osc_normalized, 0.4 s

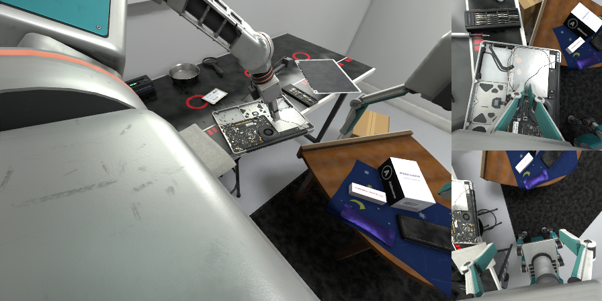R 493 47 254, 0 0 -100, 0 -100 0, 144. L 633 380 48, 38 -15 -91, -36 -93 0, 10. Camera 164 60 506, 38 50 -78, 80 -61 0

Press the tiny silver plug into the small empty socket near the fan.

[0.000, 0.000, 0.000, 0.000, 0.000, 0.000, -1.00, 0.002, 0.001, -0.019, -0.002, 0.000, -0.061, 0.86]
